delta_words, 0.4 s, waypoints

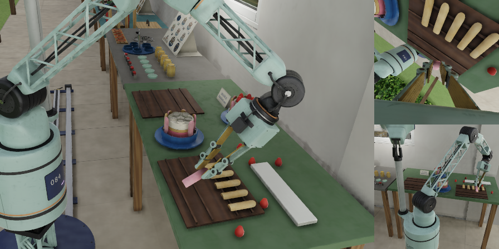R 102 628 897, -56 83 4, 52 39 -76, 25. Base. Camera 743, 3 47 88, 100 -7 0

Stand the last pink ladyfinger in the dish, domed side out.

R left 32 up 27 away 86 tipaway 22 ccw 8 tipright 15 close 4 B500500500
